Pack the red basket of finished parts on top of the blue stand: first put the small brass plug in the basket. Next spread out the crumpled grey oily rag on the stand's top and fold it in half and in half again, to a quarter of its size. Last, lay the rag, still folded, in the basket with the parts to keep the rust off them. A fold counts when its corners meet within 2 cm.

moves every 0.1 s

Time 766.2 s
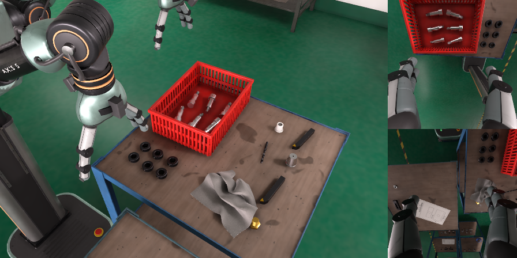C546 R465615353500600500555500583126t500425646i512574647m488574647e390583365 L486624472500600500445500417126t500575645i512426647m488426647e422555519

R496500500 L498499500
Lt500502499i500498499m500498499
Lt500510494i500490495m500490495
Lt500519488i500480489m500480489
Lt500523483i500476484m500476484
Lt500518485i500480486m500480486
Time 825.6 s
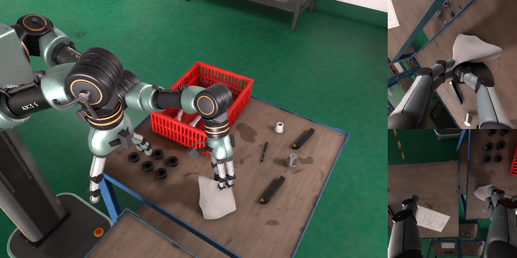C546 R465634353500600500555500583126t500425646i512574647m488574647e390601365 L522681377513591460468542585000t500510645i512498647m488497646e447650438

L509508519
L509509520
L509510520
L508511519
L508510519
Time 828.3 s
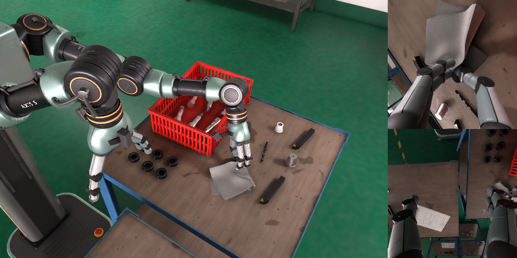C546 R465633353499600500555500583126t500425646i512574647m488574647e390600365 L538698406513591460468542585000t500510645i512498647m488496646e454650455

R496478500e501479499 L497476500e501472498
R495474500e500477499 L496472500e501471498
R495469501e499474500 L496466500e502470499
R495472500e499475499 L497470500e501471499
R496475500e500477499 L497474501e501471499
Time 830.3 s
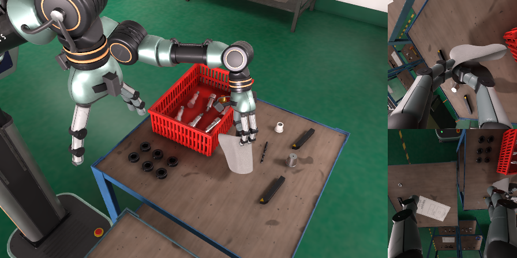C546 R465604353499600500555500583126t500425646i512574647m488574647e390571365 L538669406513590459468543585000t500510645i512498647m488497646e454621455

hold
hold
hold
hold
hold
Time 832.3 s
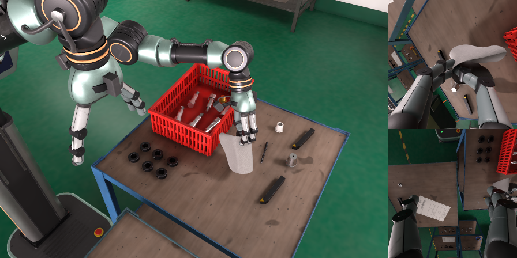C546 R465604353500600500555500583126t500425646i512573647m488573647e390571365 L538669406513591459468542585000t500510645i512498647m488497646e454621455

R508500494505503491500t500512500i500488500m500488500 L491495496500505500500
R510504492507504491500t500511500i500489500m500489500 L489493493500506500500
R510508494508505492500t500510499i500491499m500491499 L487493491500507500500
R509510497509505492500t500500501i500499500m500499500 L486492491500508499500
R508512499509505492500t500510502i500492501m500492501 L485492492500509499500
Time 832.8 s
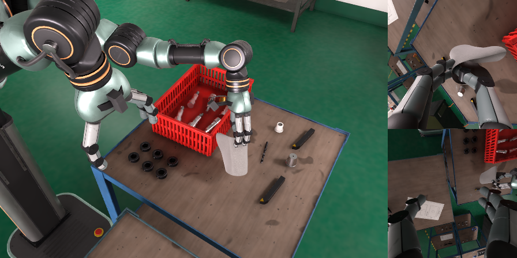C546 R472606351514598512560482578104t500439646i512560647m488560647e391580360 L534667402509591458478542588000t500510645i512498647m488497646e453622454

R508513499510505493500t500499500i500498500m500498500 L486491492500509500500
R509515500511505494500t500501499 L486491491500509500500
R508516500511506494500t500499499i500499500m500499500 L486492491500509500500
R507517500512507494500t500513501i500489501m500489501 L485492491500509500500
R507519501513507495500t500502500i500498500m500498500 L485491491500509500500
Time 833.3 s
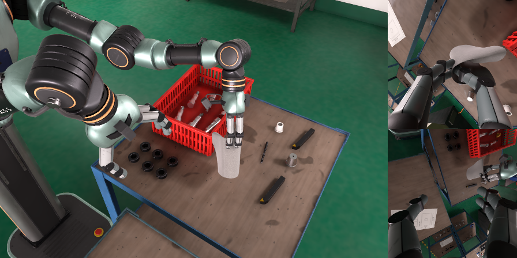C546 R479615351528591530565460564089t500446647i512552648m488552648e392592355 L527663397502590457494543590000t500510645i512498647m488497646e453623452

R507520502514507495500t500498499i500503499m500503499 L485492491500509500500
R505519503513507496500 L486492491500509500500
R504521504514507496500 L486492491500509500500
R504521505515508497500 L485492490500509500500
R503522504516508498500 L485493490500509500500
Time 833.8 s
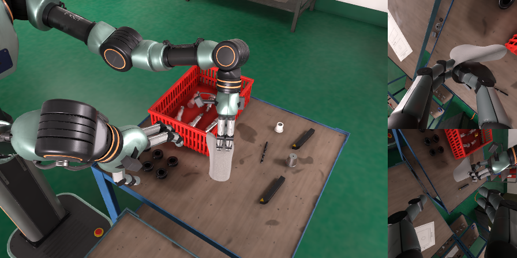C546 R483626353538580547569442543099t500441646i512558646m488558646e391606352 L521660392495591458508542590000t500510645i512498647m488497646e452622449

R503521504516508498500 L485492491500509500500
R502521504516508498500 L486493491500509499500
R500522506517509499500 L485494491500509499500
R499521505517509500500 L485495491500508500500
R498521505517509501500 L485495491500508500500
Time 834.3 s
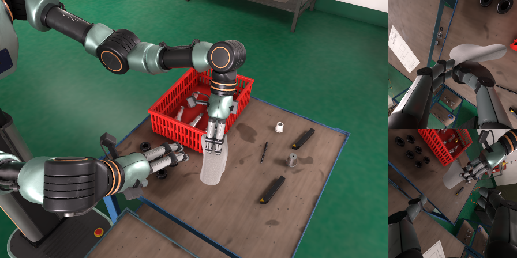C546 R485637356547564561573433514100t500441646i512558646m488558646e387620351 L515657388489591459522542588000t500510645i512498647m488497646e451622446

R498521505517508501500 L485495491500509500500
R497521505518508501500 L485496490500509500500
R497520504518509502500 L486496491500509500500
R495520504518509503500 L485496491500509500500
R495519504517508503500 L485496491500509500500
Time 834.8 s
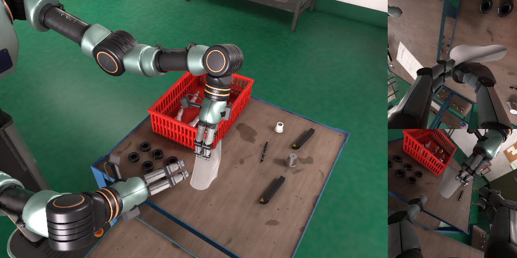C546 R485647358554547570575436484100t500441646i512558646m488558646e382634351 L509656383483591461534542584000t500510645i512498647m488497646e449621442

R494519503517508503500 L485496491501509499500
R493519502518509503500 L485497491501509499500
R492518501518508504500 L485497490500509500500
R492517501517508504500 L485498490500509500500
R492517500517508504500 L484498490500509500500
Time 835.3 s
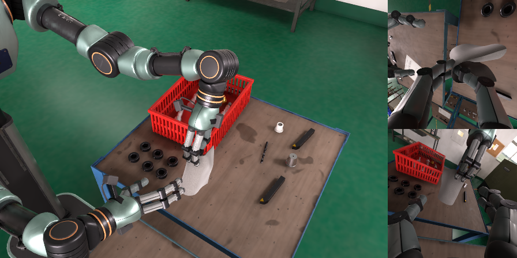C546 R482657359563527573574453453100t500441646i512558646m488558646e375645353 L501655377477591465549541577000t500510645i512498647m488497646e447619438

R491517500516508504500 L484499491500509500500
R491515499516507504500 L485498491500508500500
R490515499515507504500 L485498491500508500500
R490515498515507504500 L484498491500509499500
R490515498514506504500 L485498491500509499500
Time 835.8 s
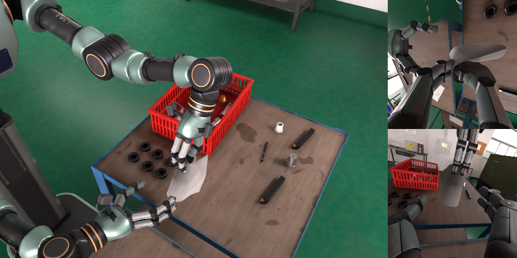C546 R478665358571512570570474433100t500441646i512558646m488558646e367655355 L494655372473591469561541568000t500510645i512498647m488497646e445618434

R491513498513506504500 L485498491500509500500
R491512498512506504500 L485498491500509500500
R491511498512505503500 L486498492500508500500
R491510498511505503500 L487498493500507500500
R491510498510504503500 L489498495500506500500
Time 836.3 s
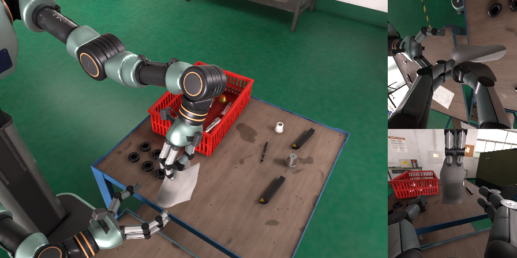C546 R474671356577503564564494424100t500441646i512558646m488558646e361661358 L488654367468591474569541559000t500510645i512498647m488497646e443616430

R492508498509504503500 L491498496500505499500
R495505499 L493498498
L496499500500501500500
hold
hold
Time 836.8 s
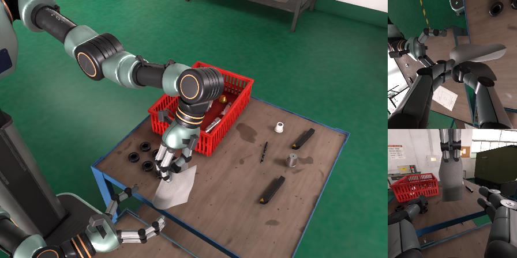C546 R473674356578501562562500422100t500441646i512558646m488558646e358663359 L487654366468591475572541557000t500510645i512498647m488497646e443615428

hold
hold
R498497501
R497497502 L498499503
hold
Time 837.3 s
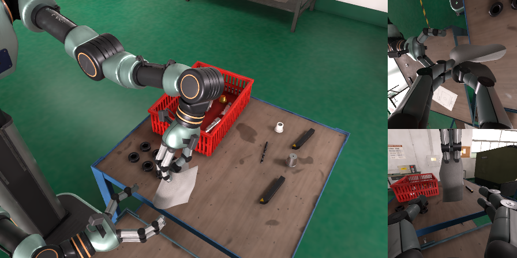C546 R473673356578501562562500422100t500441646i512558646m488558646e358663359 L487654366468591475572541557000t500510645i512498647m488497646e443615429

hold
hold
R499498500
hold
hold
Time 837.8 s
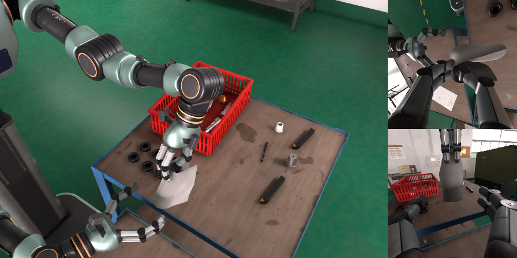C546 R473673356578501562562500422100t500441646i512558646m488558646e358663359 L487654367468591475572541557000t500510645i512498647m488497646e443615429

hold
hold
hold
hold
hold
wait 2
